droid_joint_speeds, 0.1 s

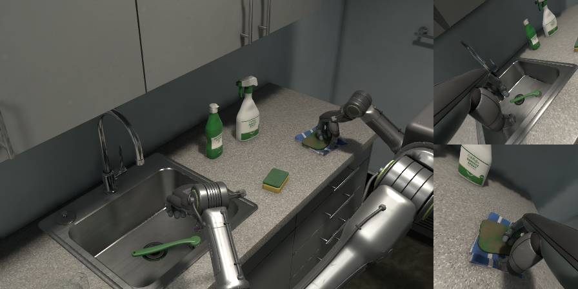R joints 13 21 118 5 -96 30, 586 -380 935, 1 -1 -100, 93 -37 1, 41, tips 18 26 148, 25 85 149, 5 85 149, -15 85 145, -33 88 130. L joints 13 51 123 53 -75 12, 581 391 1064, 16 -6 -98, -92 34 -17, 44, tips 18 -25 148, 25 -86 149, 5 -86 149, -15 -87 145, -33 -90 130. Torso joints 837. Camera -124 1068 1963, 56 -62 -55, -75 -66 -2

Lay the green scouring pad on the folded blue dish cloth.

[-0.02, 0.00, 0.03, 0.00, -0.01, 0.00, 0.49, 0.009, -0.032, 0.000, 0.000, 0.045, 0.000, 0.010, 0.046, 0.000, 0.000, 0.035, 0.000, 0.000, 0.025, 0.000, 0.00, 0.00, 0.00, 0.00, 0.00, 0.00, 0.62, 0.000, 0.000, 0.000, 0.000, 0.000, 0.000, 0.000, 0.000, 0.000, 0.000, 0.000, 0.000, 0.000, 0.000, 0.000, 0.000]
